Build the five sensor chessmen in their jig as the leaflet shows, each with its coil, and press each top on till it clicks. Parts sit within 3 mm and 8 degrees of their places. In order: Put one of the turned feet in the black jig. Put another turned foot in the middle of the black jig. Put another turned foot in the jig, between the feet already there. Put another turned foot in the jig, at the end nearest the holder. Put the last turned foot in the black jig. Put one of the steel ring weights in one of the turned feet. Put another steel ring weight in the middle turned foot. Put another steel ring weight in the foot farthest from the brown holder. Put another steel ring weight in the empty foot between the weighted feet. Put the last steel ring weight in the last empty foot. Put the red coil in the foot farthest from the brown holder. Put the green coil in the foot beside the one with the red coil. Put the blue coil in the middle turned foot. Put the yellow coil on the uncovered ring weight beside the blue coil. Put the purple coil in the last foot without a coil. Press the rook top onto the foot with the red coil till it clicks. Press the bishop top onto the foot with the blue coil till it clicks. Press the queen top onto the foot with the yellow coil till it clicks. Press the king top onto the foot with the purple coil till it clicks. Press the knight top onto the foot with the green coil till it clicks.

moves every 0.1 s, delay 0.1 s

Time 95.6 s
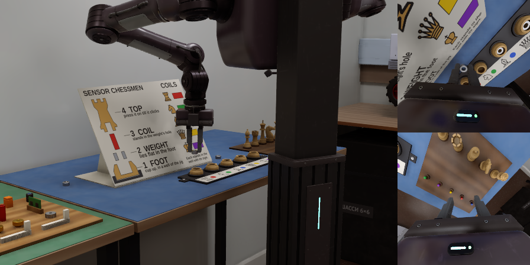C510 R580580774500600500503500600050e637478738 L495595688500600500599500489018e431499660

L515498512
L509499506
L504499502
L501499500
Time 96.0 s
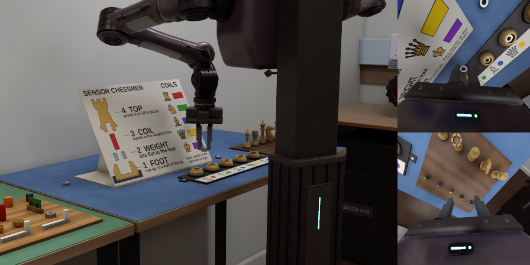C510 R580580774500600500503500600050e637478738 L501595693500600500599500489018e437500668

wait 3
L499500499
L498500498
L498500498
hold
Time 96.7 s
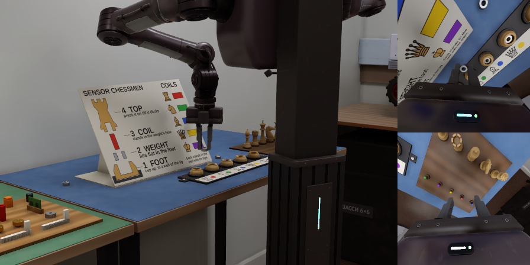C510 R580580774500600500503500600050e636478738 L501595694500600500599500489018e437500668

hold
B498500505
B493500518
B486501535
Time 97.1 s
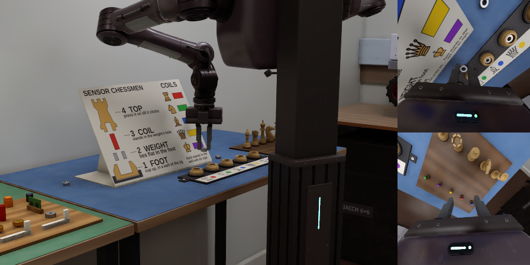C510 R580580774500600499502501600050e636478738 L501595693500600500599500489018e436500667

B480501549
B477500557
B477500558
B480501552
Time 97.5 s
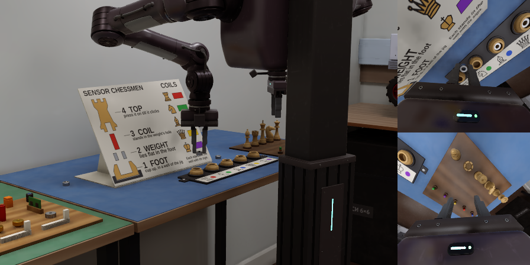C510 R564580769500600500488500599050e625478742 L496595678500600500600500503018e437500644

B485501539
B492500521
hold
hold
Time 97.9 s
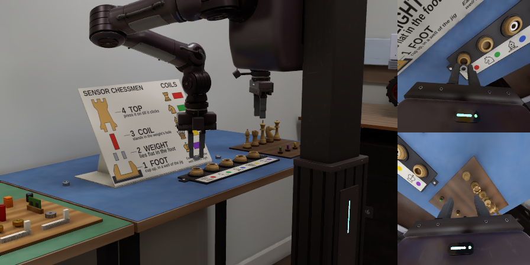C510 R550580763500600500476500597050e614478744 L495595664500600501599500515018e440500624

hold
hold
hold
hold
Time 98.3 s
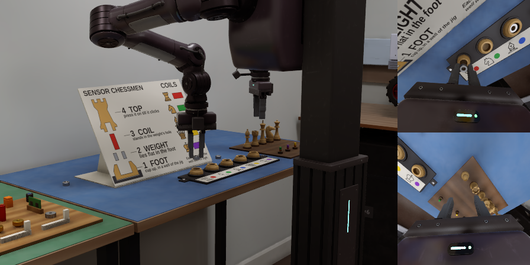C510 R551580764500600499477501597050e614478744 L495595666500600500599500515018e440500624

hold
hold
L500503499
L500506499
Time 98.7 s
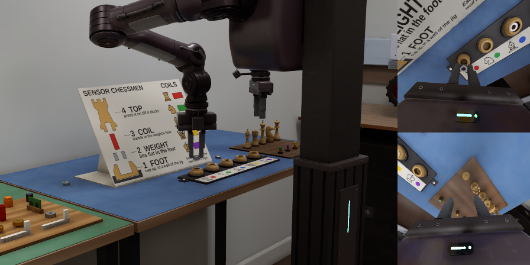C510 R551580764500600500477500597050e614478744 L495595665500600500599500515018e440500624

L500506498500499500500
L500503498
L500501499
hold
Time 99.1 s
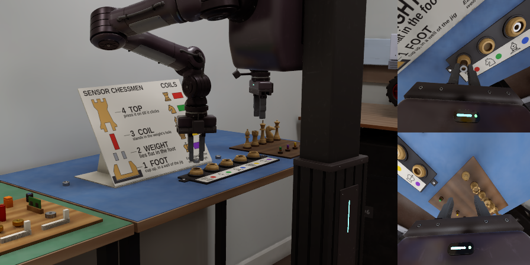C510 R551580764500600500476500597050e614478744 L495597665500600500599500516018e440502624

hold
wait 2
L500506499
L500511499
L500511499
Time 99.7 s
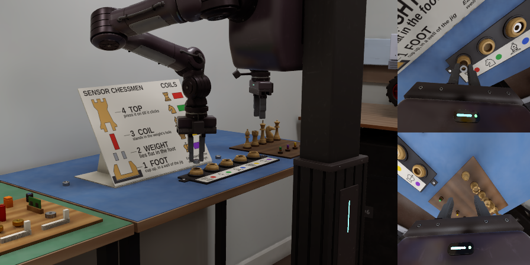C510 R551580764500600500477500597050e614478744 L495599665500600500599500516018e440502624

L500508499
L500505499
L500503499
hold
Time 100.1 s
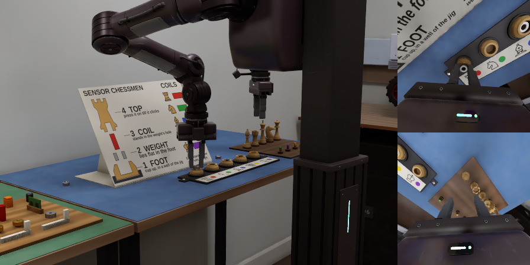C510 R551580764500600500476500597050e614478744 L495603665500600500599500516018e441504624

hold
hold
L500499499500500500510
hold
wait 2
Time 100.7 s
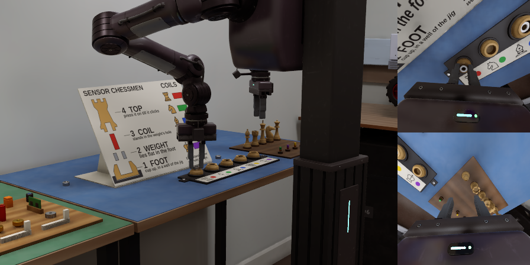C510 R551580764500600500477500597050e614478744 L495603666500600500599500516021e441505624

hold
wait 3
L500498498
L500495498500500500506
L495491497500501500500
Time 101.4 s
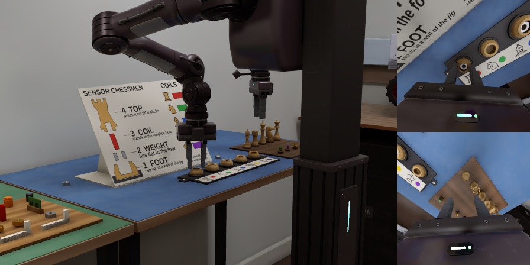C510 R551580764500600500476500597050e614478744 L495602665500600500599500516028e441504624

L487489494500503500500
L474488488500505500500
L463489481500507500500e484480465
L459492474500508500500
